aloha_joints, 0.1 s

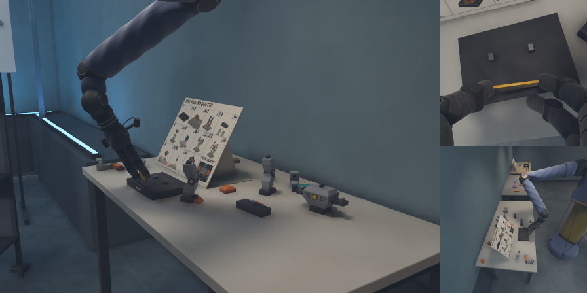R joints 86 41 -120 114 -77 -43 -39, 686 -332 78, 36 -34 -87, -86 -49 -16, 48, tips 0 -36 176, 15 40 178, -15 29 177. Torso joints 857. Base. Camera -554 -810 437, 96 16 -21, 17 -99 0
[1.494, 0.710, -2.100, 1.991, -1.336, -0.747, -0.685, 0.31, 0.000, -0.036, 0.176, 0.015, 0.040, 0.178, -0.015, 0.029, 0.177, 0.857, 0.000, 0.000, 0.000]

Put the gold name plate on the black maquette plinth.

[1.489, 0.680, -2.110, 1.963, -1.358, -0.724, -0.743, 0.22, 0.000, -0.029, 0.174, 0.015, 0.027, 0.176, -0.015, 0.028, 0.177, 0.857, 0.000, 0.000, 0.000]
